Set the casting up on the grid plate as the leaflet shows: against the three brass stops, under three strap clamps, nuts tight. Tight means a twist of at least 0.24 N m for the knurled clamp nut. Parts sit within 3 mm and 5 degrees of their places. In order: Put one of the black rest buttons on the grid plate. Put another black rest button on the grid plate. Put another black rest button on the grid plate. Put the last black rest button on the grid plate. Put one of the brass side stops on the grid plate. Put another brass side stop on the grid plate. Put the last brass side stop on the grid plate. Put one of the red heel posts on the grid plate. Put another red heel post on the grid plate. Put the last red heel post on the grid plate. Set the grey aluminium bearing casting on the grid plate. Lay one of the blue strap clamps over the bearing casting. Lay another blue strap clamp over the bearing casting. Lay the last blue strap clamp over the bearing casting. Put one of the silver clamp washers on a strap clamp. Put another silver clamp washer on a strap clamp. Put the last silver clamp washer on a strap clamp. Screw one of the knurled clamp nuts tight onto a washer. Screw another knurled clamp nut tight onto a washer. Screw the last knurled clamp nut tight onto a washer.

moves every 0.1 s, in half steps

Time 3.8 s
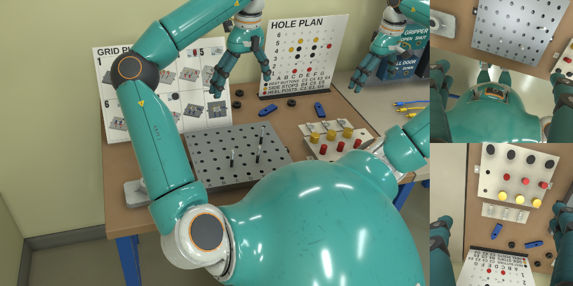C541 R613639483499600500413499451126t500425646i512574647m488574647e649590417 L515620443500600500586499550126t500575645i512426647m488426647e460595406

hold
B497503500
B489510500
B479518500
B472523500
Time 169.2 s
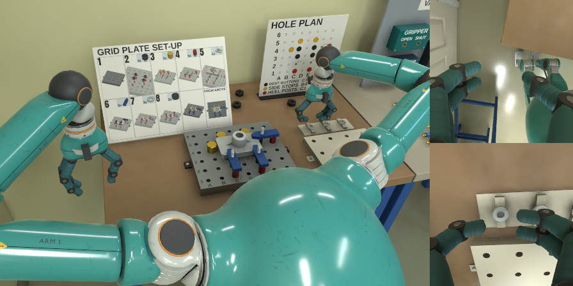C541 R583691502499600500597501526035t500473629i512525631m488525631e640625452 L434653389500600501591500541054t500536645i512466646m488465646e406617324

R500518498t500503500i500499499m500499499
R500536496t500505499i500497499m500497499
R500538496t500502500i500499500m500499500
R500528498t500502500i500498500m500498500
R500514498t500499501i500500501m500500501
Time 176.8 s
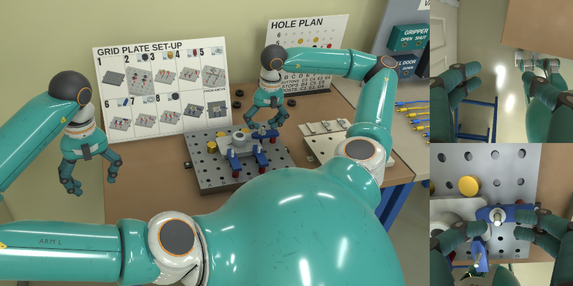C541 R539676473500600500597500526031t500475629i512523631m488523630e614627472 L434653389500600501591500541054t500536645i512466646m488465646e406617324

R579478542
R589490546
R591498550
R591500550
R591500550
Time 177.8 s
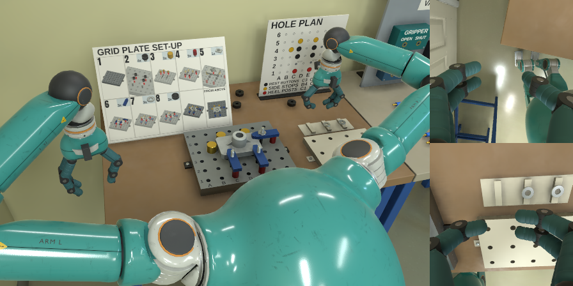C541 R587676500500600500597500526032t500474630i512524631m488524630e642622449 L434653389500600501591500541054t500536645i512466646m488465646e406617324

R561554533
R542566523
R522556512
R506538504
R500520500
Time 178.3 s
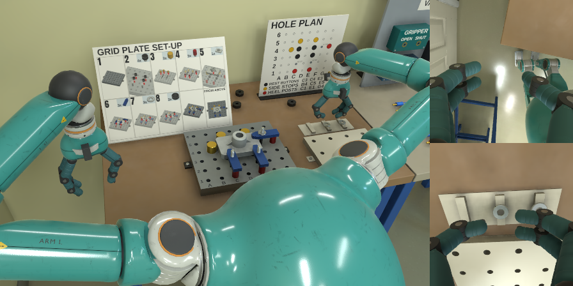C541 R597690506500600500597500526032t500474630i512524631m488524630e643623447 L434653389500600501591500541054t500536645i512466646m488465646e406617324

hold
hold
hold
hold
R498518498
R498536498
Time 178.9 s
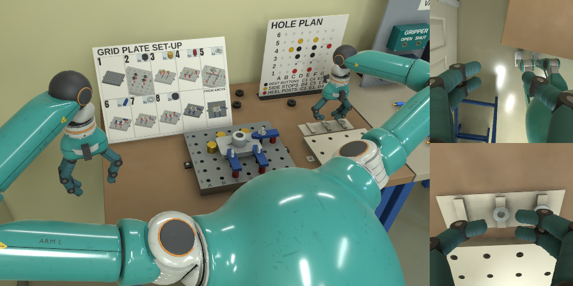C541 R597692506500600500597500526032t500474630i512524631m488524630e643623447 L434653389500600501591500541054t500536645i512466646m488465646e406617324

R500536498
R502526498
R500512500
R500504500
hold
hold
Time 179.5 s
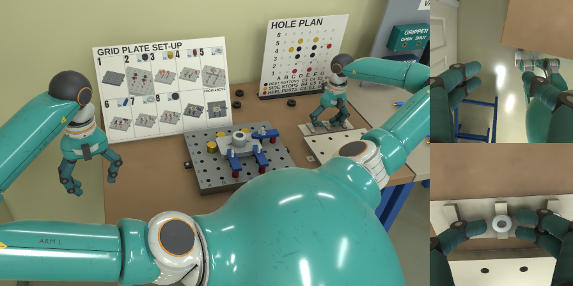C541 R597698505500600500597500526032t500474630i512524631m488524630e643624448 L434653389500600501591500541054t500536645i512466646m488465646e406617324

Rt500506500i500496500m500496500
Rt500507500i500495500m500495500
Ri500495500
Ri500495500m500495500
Rt500502500i500495500m500495500
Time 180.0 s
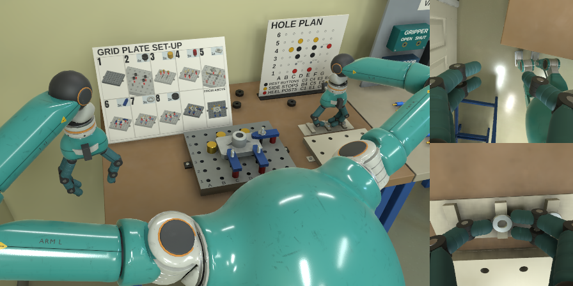C541 R597698505500600500597500526020t500481630i512518631m488518630e643624448 L434653389500600501591500541054t500536645i512466646m488465646e406617324

Ri500495500m500495500
Rt500503500i500495500m500495500
Rt500499500i500499500m500499500
Rt500501499i500499499m500499499
Rt500502497i500498498m500498498
Rt500503498
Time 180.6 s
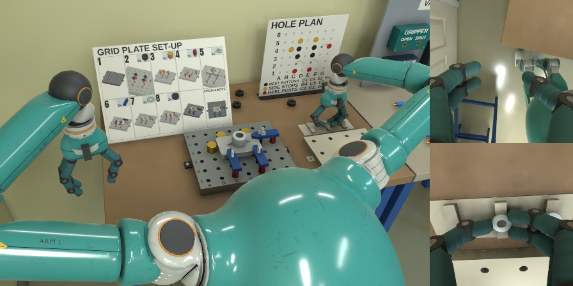C541 R597698505500600500597500526016t500482629i512515630m488515630e643624448 L434653389500600501591500541054t500536645i512466646m488465646e406617324

Rt500503499i500497499m500497499
hold
hold
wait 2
R500500500
R500496500
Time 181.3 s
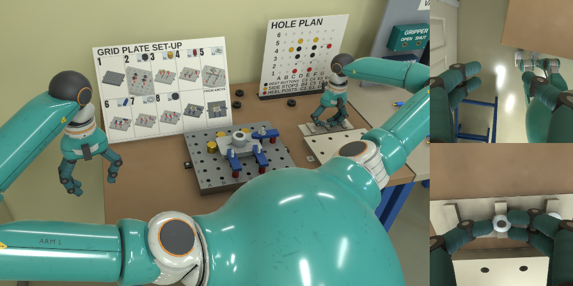C541 R597698505500600500597500526015t500482629i512514630m488514630e643624448 L434653389500600501591500541054t500536645i512466646m488465646e406617324

R500488500
R500478500
R500472500
R500480500
hold
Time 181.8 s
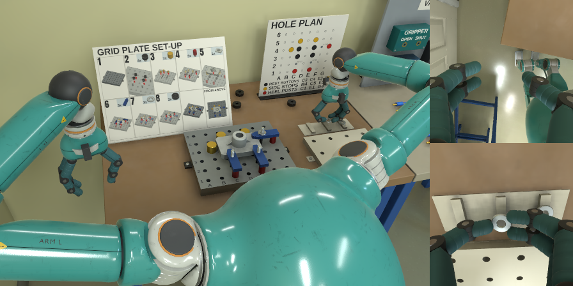C541 R597693505500600500597500526015t500482630i512514630m488514630e643623447 L434653389500600501591500541054t500536645i512466646m488465646e406617324

hold
hold
R496478498
R490456494
R476438483
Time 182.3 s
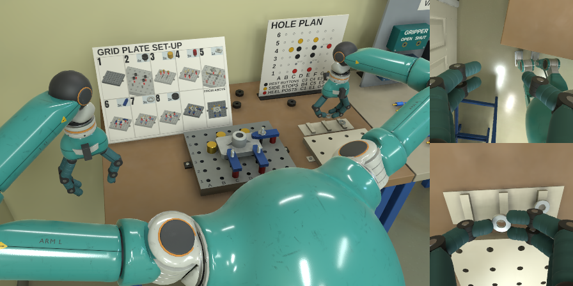C541 R595686504500600500597500526015t500482630i512514630m488514630e644622446 L434653389500600501591500541054t500536645i512466646m488465646e406617324

R457432469
R437442457t500504498
R421462446
R413480440
R411490438
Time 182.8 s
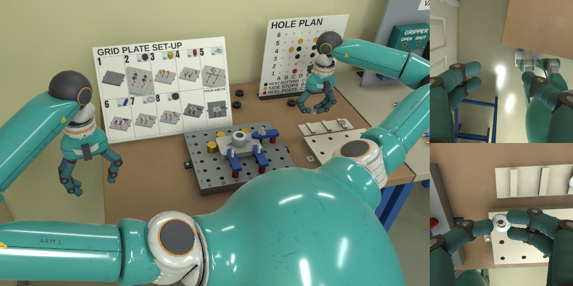C541 R576675490500600501597499526015t500482630i512514630m488514630e641623450 L434653389500600500591500541054t500536645i512466646m488465646e406617324

R411496438
R411500438
R411500438e449512551
R411500438
R411500438
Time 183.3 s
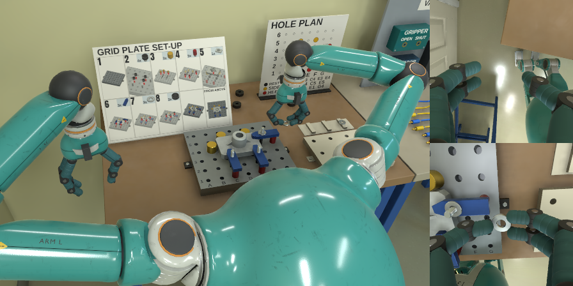C541 R552674473500600500597499526015t500482630i512514630m488514630e628627464 L434653389500600500591500541054t500536645i512466646m488465646e406617324

R411500438
R411500436
R411500436e399504544
R409500438e393494534
R411500440e389496526
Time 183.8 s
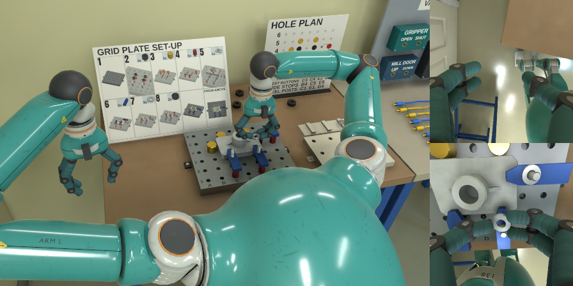C541 R527674455501600500597499526015t500482630i512514630m488514630e601628477 L434653389500600500591500541054t500536645i512466646m488465646e406616324

R417500442
R425498448500500502500
R447504463
R470508477
R488506490
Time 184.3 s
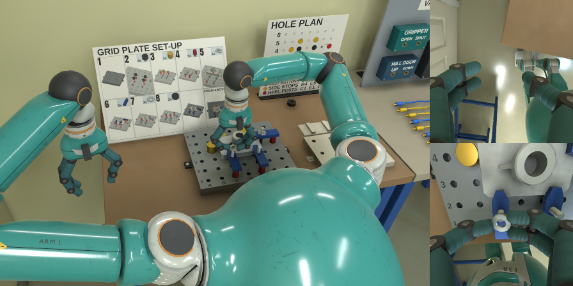C541 R512675444500600500597500526015t500482630i512514630m488514630e578629479 L434653389500600501591500541054t500536645i512466646m488465646e406617324

hold
hold
R502504502
R502508502
hold
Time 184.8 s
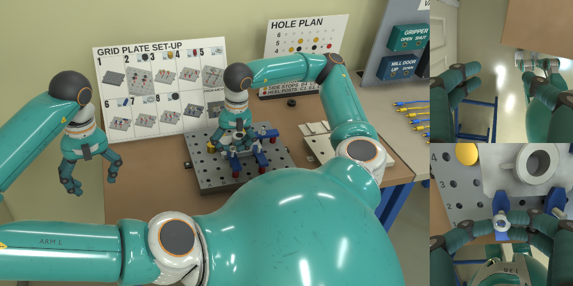C541 R513676444500600500597500526015t500482630i512514630m488514630e578630479 L434653389500600501591500541054t500536645i512466646m488465646e406617324

hold
hold
R500502500
hold
R500506502
R500510500
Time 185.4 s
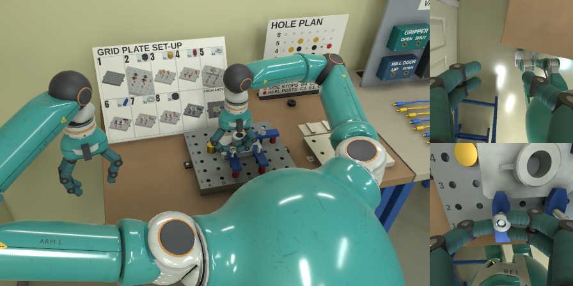C541 R513677444500600500597500526015t500482630i512514630m488514630e579630480 L434653389500600501591500541054t500536645i512466646m488465646e406617324

R500508500
hold
hold
R500510500
R500520500
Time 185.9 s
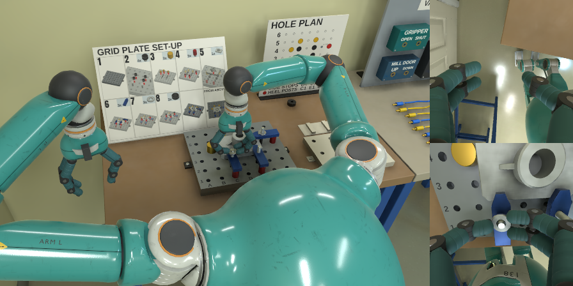C541 R513679444500600500597500526015t500482630i512514630m488514630e579631480 L434653389500600501591500541054t500536645i512466646m488465646e406617324

R500520500
R500516500
hold
hold
hold
Rt500502499i500499500m500499500
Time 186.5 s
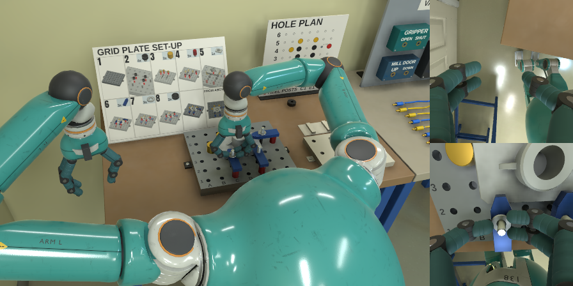C541 R513682444500600500597500526015t500482629i512514630m488514630e579633480 L434653389500600501591500541054t500536645i512466646m488465646e406617324

R500500500500502500500t500500499i500499500m500499500
Rt500498500i500502500m500502500
Rt500497500i500503500m500503500
Rt500496500i500505500m500505500
R500496500t500493500i500508500m500508500
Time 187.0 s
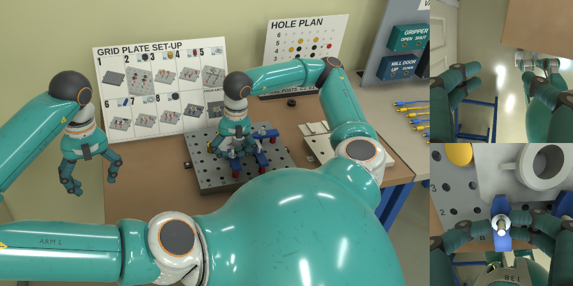C541 R513682444500600500597500525022t500479629i512518631m488518630e579633480 L434653389500600501591500541054t500536645i512466646m488465646e406617324

R500480500t500495500i500507500m500507500
R506464504500498500500t500497500
R530460519
R557466535e572480496
R577480550e598486488
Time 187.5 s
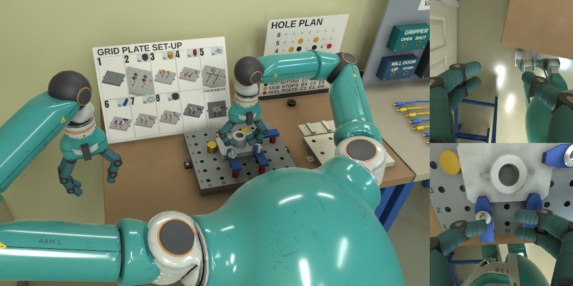C541 R521673450500600500597500526032t500475629i512523631m488524631e587629479 L434652389500600501591499541054t500536645i512466646m488465646e406617324

R587492556
R589498556
R589498556
R589500558
R589500558
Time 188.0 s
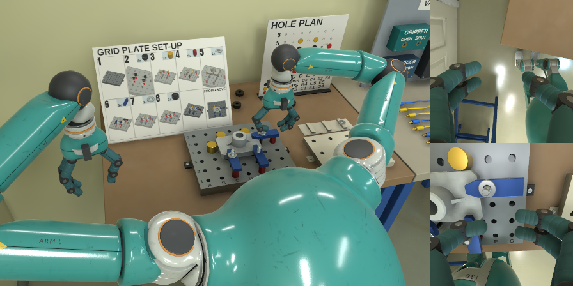C541 R545673466499600500597501526032t500475629i512524631m488524631e617628471 L434653389500600501591499541054t500536645i512466646m488465646e406617324

R589500558
R589500556
R589500558
R589500558
R589500556
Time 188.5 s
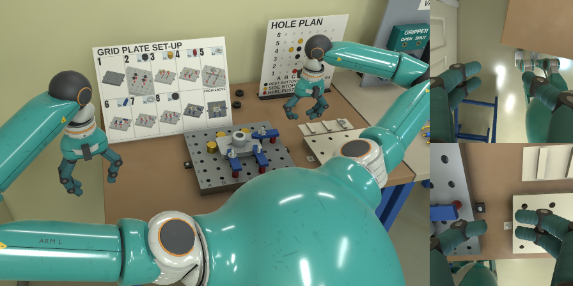C541 R570673482499600500597501526032t500475629i512524631m488524631e638624454 L434653389500600501591499541054t500536645i512466646m488465646e406617324

R587500556
R587500558
R589502558
R589504558
R589510558e510500484
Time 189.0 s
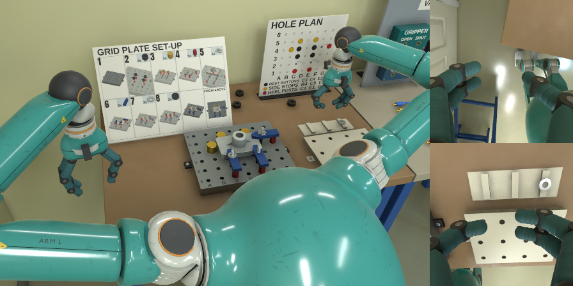C541 R594674499499600500597501526032t500475629i512524631m488524631e645619443 L434653389500600501591500541054t500536645i512466646m488465646e406617324

R585522554
R577536550500500500500
R561554539
R541566527
R520558514
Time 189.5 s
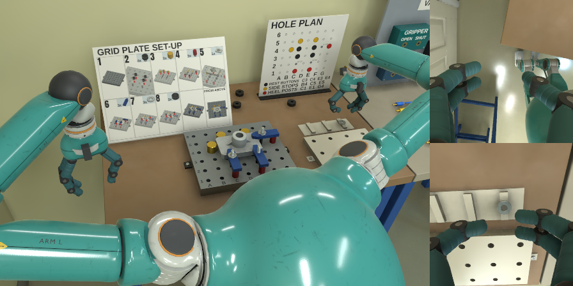C541 R611687510499600499597501526032t500475629i512524631m488524631e645621443 L434653389500600501591500541054t500536645i512466646m488465646e406617324

R506540504
R502520500
hold
hold
hold
R500518498
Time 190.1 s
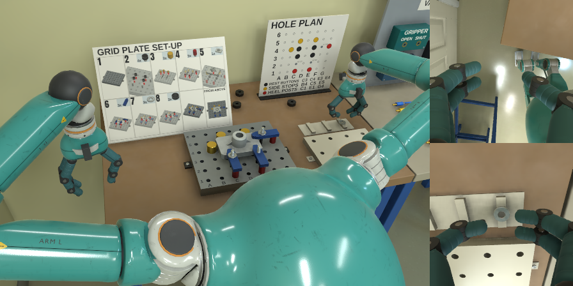C541 R611691510500600500597500526032t500475629i512524631m488524631e645621443 L434653389500600501591500541054t500536645i512466646m488465646e406617324

R500536498
R500536498
R500526498
R502514498
hold
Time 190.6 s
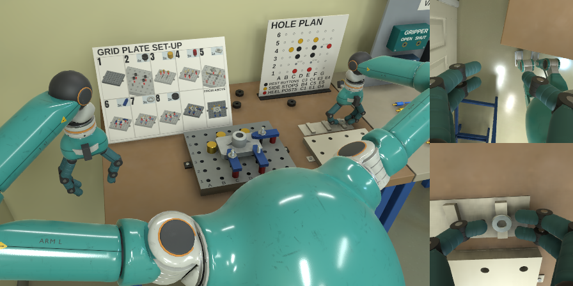C541 R611698509500600500597501526032t500475629i512524631m488524631e645622444 L434653389500600501591500541054t500536645i512466646m488465646e406617324

R500500500
hold
Rt500506500i500496500m500496500
Ri500495500m500495500
Rt500506500i500495500m500495500
Ri500495500m500495500
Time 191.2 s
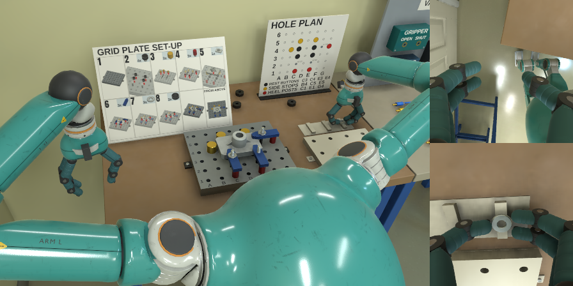C541 R611698509499600500597501526021t500480629i512519631m488519631e645622444 L434653389500600501591500541054t500536645i512466646m488465646e406617324

Rt500502500i500495500m500495500
Rt500502500i500495500m500495500
Rt500503500i500495500m500495500
Rt500499500i500499500m500499500
Rt500501499i500499499m500499499
Rt500502498i500498498m500499498
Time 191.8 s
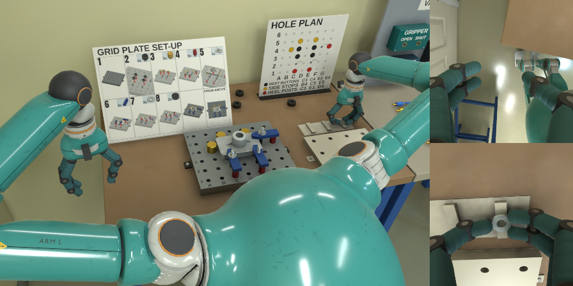C541 R611698509499600500597501526017t500481630i512515631m488515631e645622444 L434653389500600501591500541054t500536645i512466646m488465646e406617324

hold
Rt500504498i500497499m500497499
Rt500503499
hold
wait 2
R500500500
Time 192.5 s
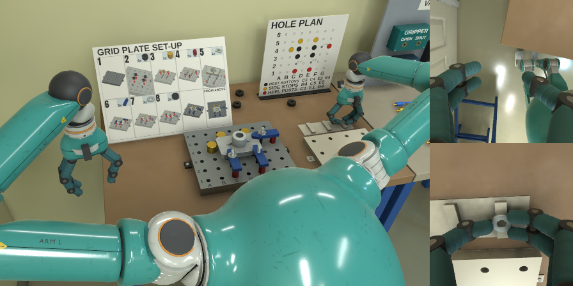C541 R611698509499600500597501526015t500482629i512514630m488514630e645622444 L434653389500600501591500541054t500536645i512466646m488465646e406617324

R500496500
R500488500
R500478500
R500472500
R500480500
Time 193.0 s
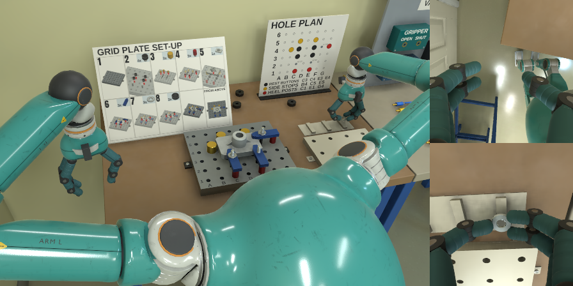C541 R611693509499600500597501526015t500482629i512514630m488514630e645621443 L434653389500600501591500541054t500536645i512466646m488465646e406617324

hold
hold
hold
R498480498
R492458496
R478440484
